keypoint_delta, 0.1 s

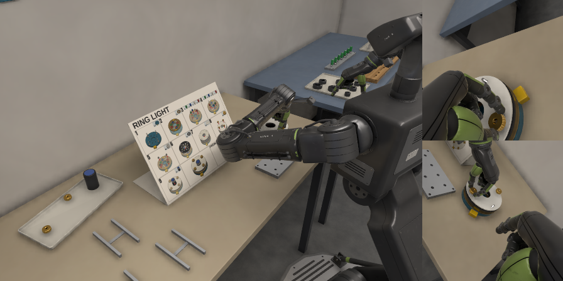R 536 574 1177, -1 100 -1, -98 -1 21, 72, tips 15 -12 123, 15 105 124, 7 44 75, -10 40 67, -21 39 59. L 281 705 1157, 0 100 1, -15 1 -99, 4, tips 4 -33 125, 26 -59 126, 7 -45 73, -10 -40 65, -21 -40 59. Base. Camera 1614, -1 55 83, 100 2 0

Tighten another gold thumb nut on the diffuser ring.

R500500500504500500495500502t501500500i500500501m500500500r500500500l500500500 L500500501500501504498501495t496498500i503500500m500500499r500500499l500500500 B500500500
